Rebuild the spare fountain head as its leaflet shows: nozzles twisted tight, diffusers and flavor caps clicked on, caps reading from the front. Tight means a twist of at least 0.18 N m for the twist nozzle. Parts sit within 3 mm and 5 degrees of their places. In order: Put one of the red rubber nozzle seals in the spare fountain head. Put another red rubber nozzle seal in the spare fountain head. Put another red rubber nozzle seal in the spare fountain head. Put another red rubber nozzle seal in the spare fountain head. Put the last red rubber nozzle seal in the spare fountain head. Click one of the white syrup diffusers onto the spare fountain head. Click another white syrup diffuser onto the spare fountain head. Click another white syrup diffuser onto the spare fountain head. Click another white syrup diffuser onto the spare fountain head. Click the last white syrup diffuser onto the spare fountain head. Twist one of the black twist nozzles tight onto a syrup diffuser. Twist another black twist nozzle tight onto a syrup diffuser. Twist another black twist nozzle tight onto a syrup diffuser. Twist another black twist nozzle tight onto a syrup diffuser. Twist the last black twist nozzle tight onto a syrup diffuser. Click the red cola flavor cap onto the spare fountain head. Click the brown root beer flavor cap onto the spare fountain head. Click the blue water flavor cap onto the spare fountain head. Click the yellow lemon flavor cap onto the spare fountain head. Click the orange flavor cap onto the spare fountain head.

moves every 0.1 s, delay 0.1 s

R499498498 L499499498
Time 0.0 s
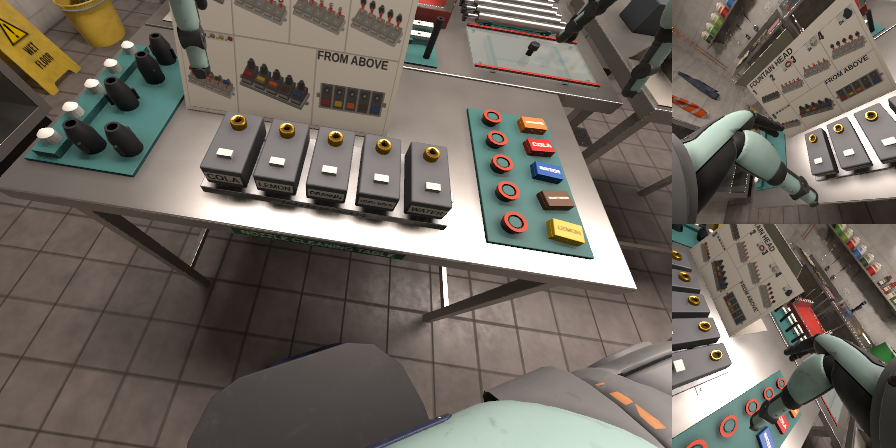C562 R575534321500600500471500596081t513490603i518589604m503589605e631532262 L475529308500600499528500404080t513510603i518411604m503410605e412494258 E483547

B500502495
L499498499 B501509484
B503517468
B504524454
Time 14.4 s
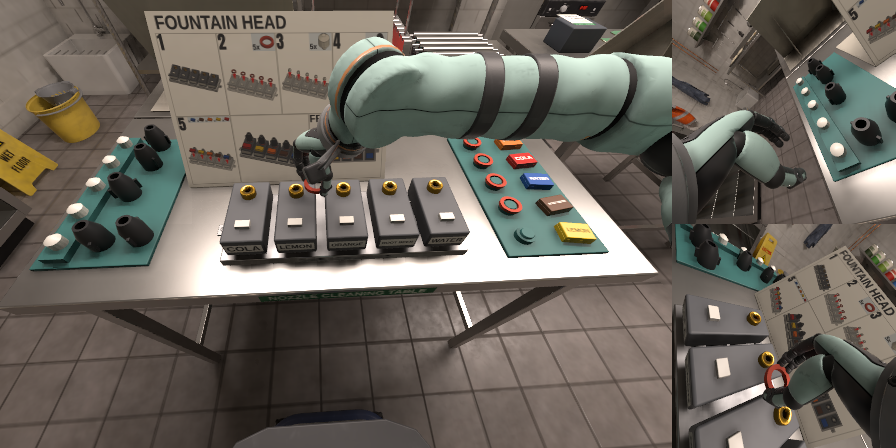C554 R488574325501600500436501577033t513517604i518562606m503563606e574529299 L376565301500600500532500405042t512488604i518433605m504433605e373521204 E497537

R451500504t500503500
R456502504t500502500i500498500
R469504503
R482505502
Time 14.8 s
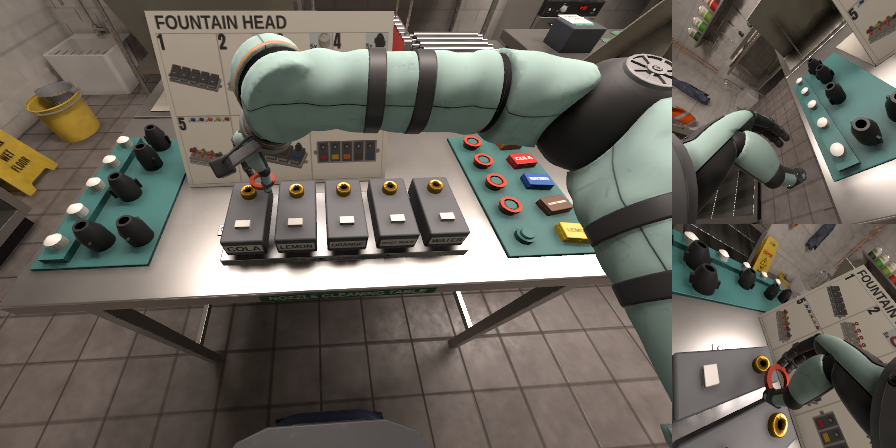C554 R467575327501600500436501577034t513516605i518562605m503562606e555530300 L377565301500600500532500405042t512488604i518433605m504433605e373521204 E497537

R493505501
R499505500i500499500
R501503500t500502500
R501501499m501499500
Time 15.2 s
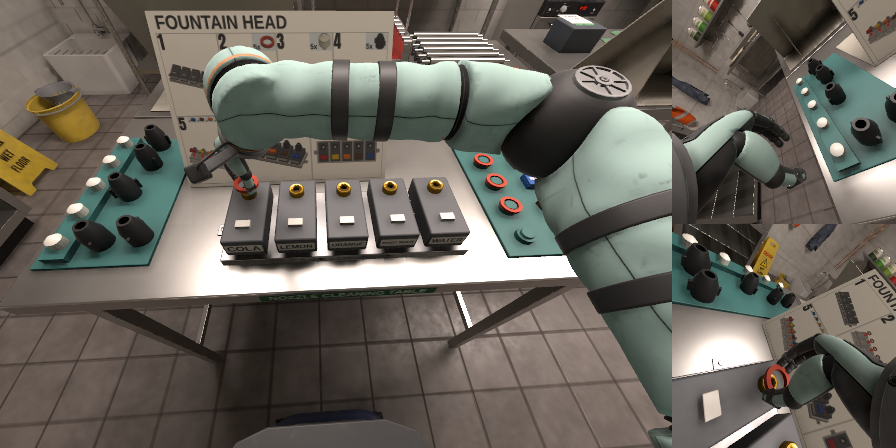C554 R463578328500600500437500577034t513516605i518562606m503562606e552532300 L377565301500600500532500405042t512488604i518433605m504433605e373521204 E497537

hold
hold
Rm500499499
hold
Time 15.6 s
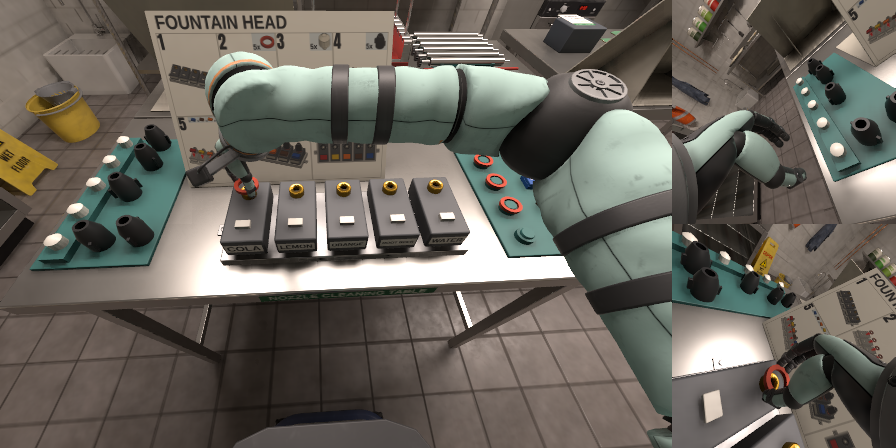C554 R463578328500600500437500577035t513515605i518562606m504563606e552532300 L377565301500600500532500405042t512488604i518433605m504433605e373521204 E497537

hold
hold
R502498499
hold
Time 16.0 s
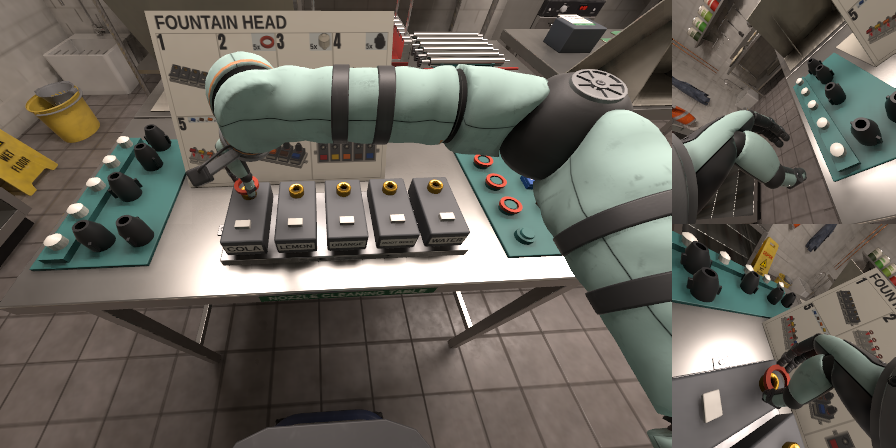C554 R463578328500600500437500577035t513515605i518562606m504563605e553532300 L377565301500600500532500405042t512488604i518433605m504433605e373521204 E497537

hold
hold
R501500499
R501502499
R501504499
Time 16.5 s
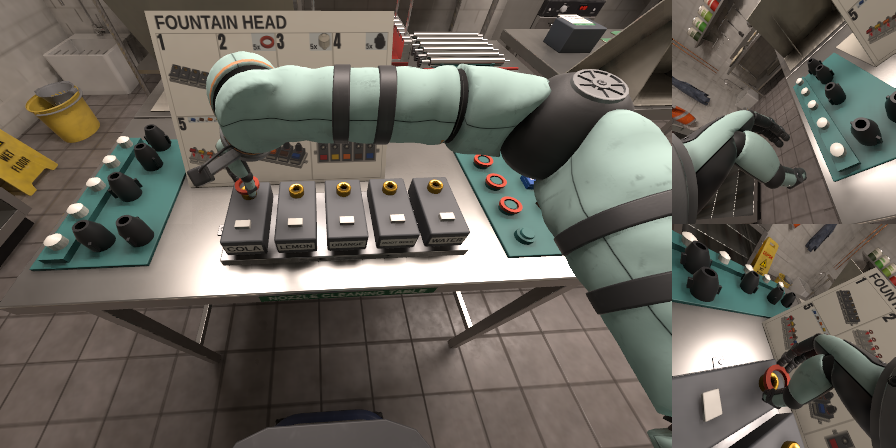C554 R463579328500600500437500577035t513515605i518562606m504563605e553533300 L377565301500600500532500405042t512488604i518433605m504433605e373521204 E497537

R501506499
R501507499
R501506499
hold
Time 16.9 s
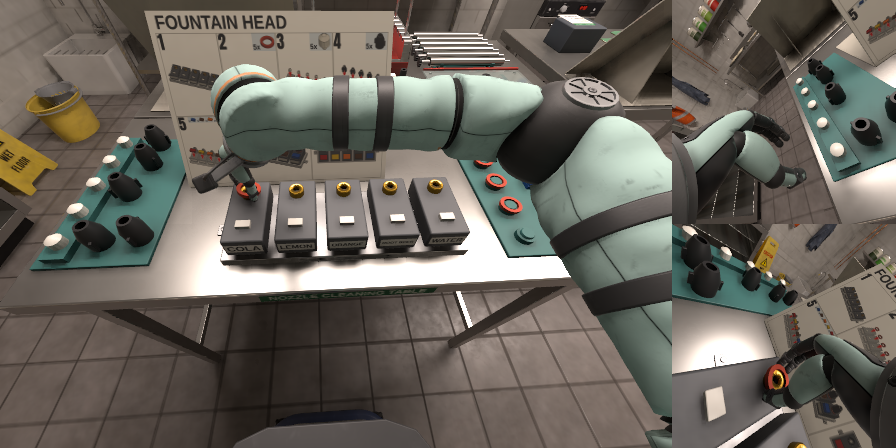C554 R463582328500600500437500577035t513515605i518562606m504563605e553534301 L377565301500600500532500405042t512488604i518433605m504433605e373521204 E497537

hold
R501500499
hold
Rt500501500
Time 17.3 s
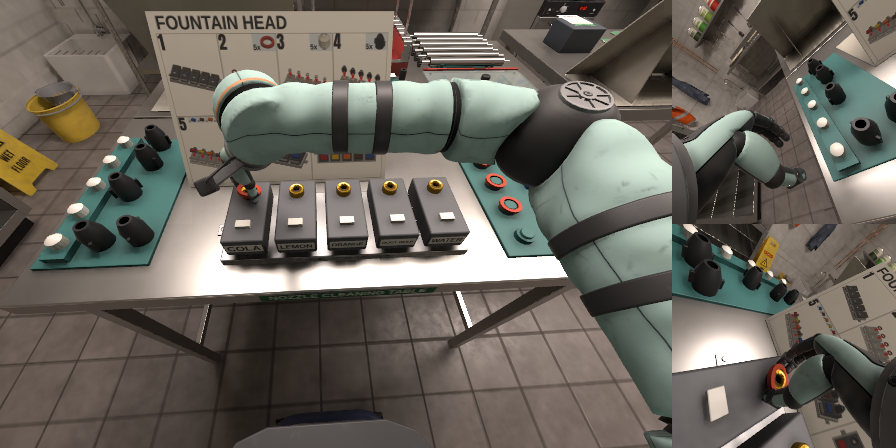C554 R463582328500600500437500577035t513515605i518562606m504563605e553535301 L377565301500600500532500405042t512488604i518433605m504433605e373521205 E497537

Ri500499500m500499500
Rt500499500i500501500m500501500
Rt500499500i500502500m500502500
Rt500498500i500503500m500503500
